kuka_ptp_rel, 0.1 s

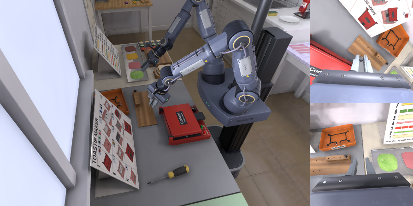R joints 15 20 10 122 51 -15 -71, 525 -257 972, 70 1 -71, 1 -100 0, 24. L joints -29 32 -24 99 6 35 40, 531 110 982, 29 -22 -93, 55 -76 35, 12. Torso joints 524. Base. Camera 662 840 1691, -14 -71 -69, -98 20 -1

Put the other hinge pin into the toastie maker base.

R: PTP_REL {A1 -1.24, A2 1.18, A3 -0.28, A4 -0.94, A5 1.09, A6 -0.66, A7 -0.43}
L: PTP_REL {A1 2.84, A2 -0.51, A3 0.56, A4 -0.53, A5 1.97, A6 2.17, A7 -0.96}
L: GRIP(0.0)
